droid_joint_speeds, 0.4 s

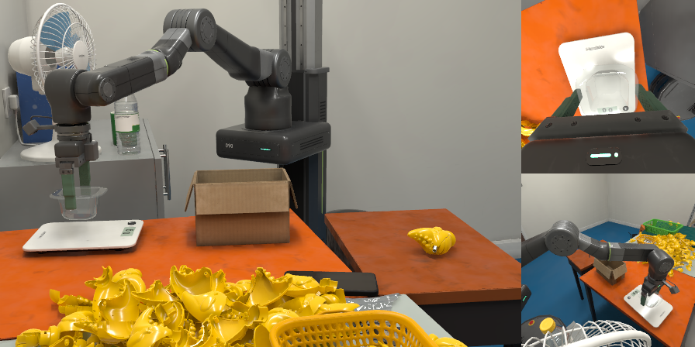R joints -6 81 18 0 81 63, 829 8 94, 0 0 -100, -84 -54 0, 100. Torso joints 430. Camera 1663 986 425, -82 -52 -23, -53 85 -2

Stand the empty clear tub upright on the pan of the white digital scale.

[0.00, 0.07, 0.02, 0.00, -0.09, 0.00, 0.13, 0.000]
